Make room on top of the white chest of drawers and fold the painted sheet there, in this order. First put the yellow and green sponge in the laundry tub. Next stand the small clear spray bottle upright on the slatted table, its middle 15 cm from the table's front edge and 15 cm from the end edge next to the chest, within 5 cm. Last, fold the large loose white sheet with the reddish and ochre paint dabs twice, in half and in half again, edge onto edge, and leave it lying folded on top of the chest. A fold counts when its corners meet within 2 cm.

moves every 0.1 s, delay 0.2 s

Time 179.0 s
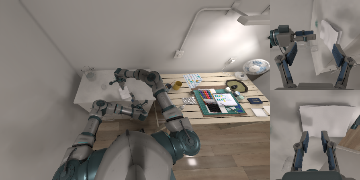C558 R469696377500600499541499409030e532611336 L492689348459525588511597477080e442646304 E485558

R502519497 L486525496506500503500e510506498
R500520499 L491527498506499503500e508519493
R499518499 L493526498506499502500e502530488
R500516498 L494523498505500502500e497530487
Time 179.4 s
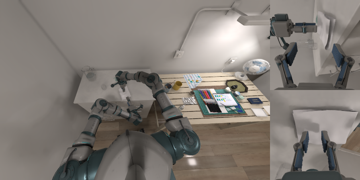C558 R471704376501600498542498409030e532615336 L484701346459513590505599488080e443644305 E485558

R500512498 L495518498504500502500e496525488
R500506499 L497509499e498513493
L499502499e498505497
L500499499500501500500
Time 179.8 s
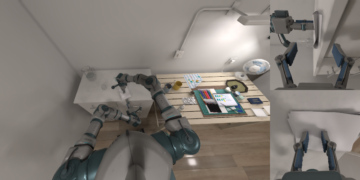C558 R471711376501600498542498409030e530620336 L482710345458505591502600495080e443655300 E485558

hold
hold
R500500499
R500501498
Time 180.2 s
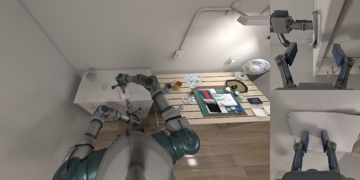C557 R471711376500600498542498409030e530621336 L481711345459505591502600495080e443657299 E485558

R503501492
R506501486
R508501482
R508501481
R509501482e508491502
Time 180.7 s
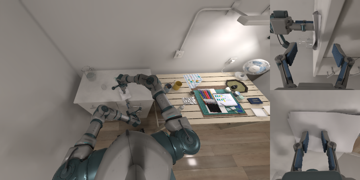C557 R472711373500600498542498409030e532619336 L481711345459505591502600495080e443657299 E485558

R509501482
R507501483
R507501485
R504501490
